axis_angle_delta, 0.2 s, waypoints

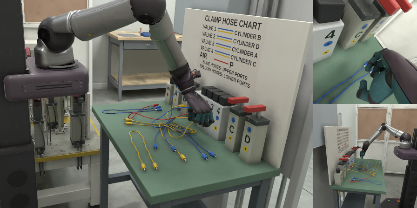R 535 -209 946, 3 7 -100, 36 -93 -6, 12, tips 17 28 106, 17 66 108, 6 44 74, -10 40 66, -21 39 60. Base. Camera -162 -1027 1393, 49 81 -33, 86 -50 7

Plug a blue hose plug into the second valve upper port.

position: -3.4 -8.4 -2.7; rotation: -0.12 0.00 0.99 35.7; gripper: 1.3; thumb: -0.1 0.0 0.0; index: 0.0 0.0 0.0; middle: 0.0 0.0 -0.1; ring: 0.0 0.0 0.0; little: 0.0 0.1 0.0
base: 0.0 0.0 0.0
